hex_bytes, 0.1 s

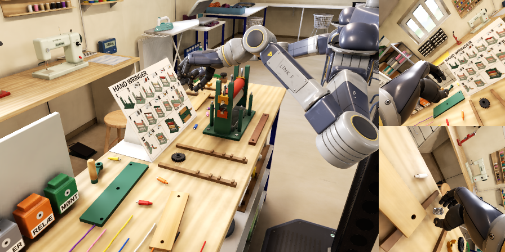R 41 569 1538, 5 94 34, -99 0 14, 40, tips 15 19 125, 21 74 125, 4 74 126, -12 75 122, -28 77 109. L 4 287 812, -39 91 17, 82 43 -38, 24, tips 15 -27 124, 23 -66 125, 6 -67 125, -10 -40 66, -21 -39 60. Base. Camera 600, 0 47 88, 100 0 0

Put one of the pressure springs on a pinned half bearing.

8047FD810800800800966800800800800800800800800800800800800800800800800800800800800800BDC800800800800800800800800800800800800800800800800800800
